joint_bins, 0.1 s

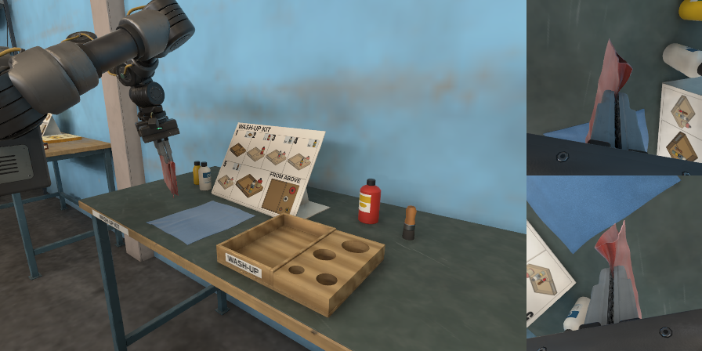R joints 118 1 -112 107 -69 11 123, 490 -39 179, 19 -6 -98, -92 34 -20, 2. L joints 117 14 -116 105 -61 10 71, 537 92 181, 19 -7 -98, 92 -33 20, 3. Torso joints 755. Base. Camera -22 -973 401, 69 67 -27, 70 -72 -2

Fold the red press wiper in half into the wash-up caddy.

132 126 122 132 130 125 141 9 126 128 128 124 134 125 114 7 128 128 128 128
